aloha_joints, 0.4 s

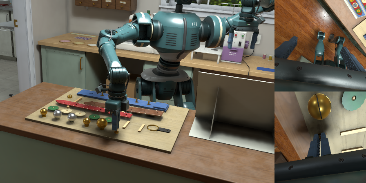R joints 88 43 -106 47 -79 77 -54, 584 -427 47, 0 0 -100, -85 53 0, 5. L joints -33 133 59 113 129 -90 56, 364 204 322, 0 0 -100, 0 -100 0, 110. Torso joints 380. Base. Camera 1588 -613 581, -90 24 -35, 23 97 6
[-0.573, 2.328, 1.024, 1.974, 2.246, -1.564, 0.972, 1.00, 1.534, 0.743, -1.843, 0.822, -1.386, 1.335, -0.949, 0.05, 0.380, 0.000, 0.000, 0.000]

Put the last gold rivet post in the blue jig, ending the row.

[-0.569, 2.331, 1.028, 1.970, 2.251, -1.570, 0.972, 1.00, 1.688, 0.867, -1.910, 1.039, -1.376, 1.394, -0.867, 0.00, 0.378, 0.000, 0.000, 0.000]
